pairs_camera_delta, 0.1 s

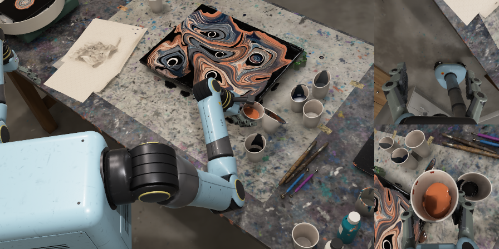R 213 -29 1469, 67 31 67, -16 95 -28, 48. L -567 -132 1512, 11 58 81, 99 -14 -4, 104. Camera 2124, -11 -58 -81

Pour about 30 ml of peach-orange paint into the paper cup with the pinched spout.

R: position x=+4 y=-11 z=+8 rotation rx=+1.5 ry=-1.7 rz=+9.4 grip=-3 | L: position x=+0 y=+0 z=+0
